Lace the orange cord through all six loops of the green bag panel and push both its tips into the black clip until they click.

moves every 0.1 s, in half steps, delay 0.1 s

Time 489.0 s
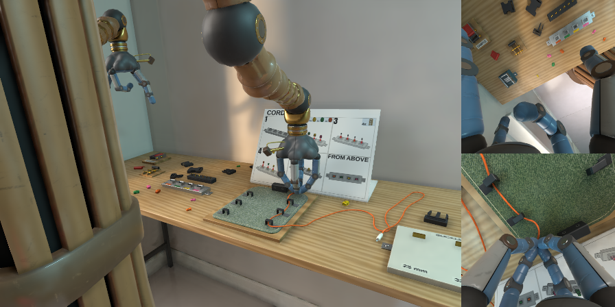C516 R547596466500600500537500593004t500488677i511500676m500512677r488500677e502486380 L400521528500600500594500465195t500610679i644500659m500390679r526500614e384484431

hold
hold
R497498497500496500500
R495498496500492500500m500493496r508500495
R491500496500486500500
R489500496500482500500
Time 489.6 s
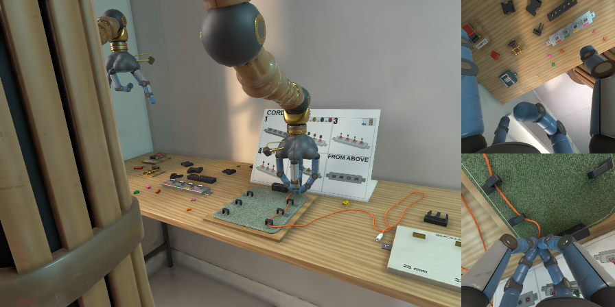C516 R546596466500600500533500594004t500488677i511499676m500512677r488500677e501486380 L400521529500600500594500465195t500610679i644500659m500390679r526500614e384484431

R490500494500482500500
R490498494500482500500
R489498496500480500500
R489498496500480500500
R489500496502482501500
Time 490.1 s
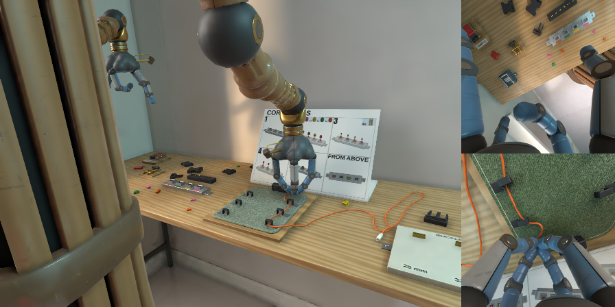C516 R543596465500600499515501599004t500488677i511499676m500512677r488499676e500486378 L400521528500600500594500465195t500610679i644500659m500390679r526500614e384484431

R489500496502484501500
R488498497500486500500
R488498497500486500500
R488500497500486500500
R488500497500486500500
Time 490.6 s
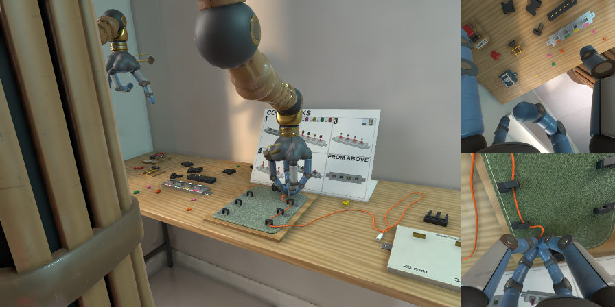C516 R540596464500600500500500600004t500488677i511499676m500512677r488499676e499487376 L400521529500600500594500465195t500610679i644500659m500390679r526500614e384484431

R490498498500486500500
R490500498500486500500
R487500499500488500500
R487500499500488500500
R489498500500490500500
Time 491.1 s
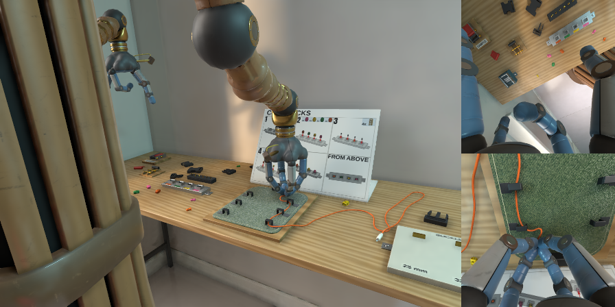C516 R537596464500600500487500599004t500488677i511499676m500512677r488499676e498487375 L400521529500600500594500465195t500610679i644500659m500390679r526500614e384484431

R489498500500494500500
R488500502500496500500
R490500503
R490498504
R490498504
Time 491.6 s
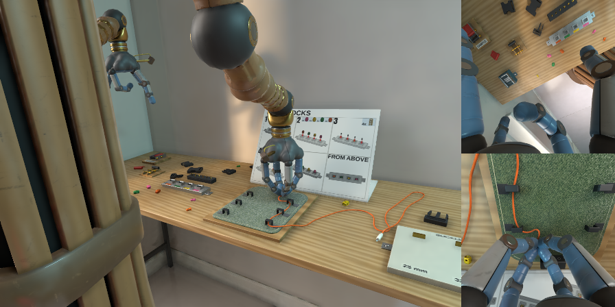C516 R534597465500600499483501598004t500488677i511499676m500512677r488499676e498487375 L400521529500600500594500465195t500610679i644500659m500390679r526500614e384484431

R490500503
R490500503502500501500
R490498503
R490498503
R493500501
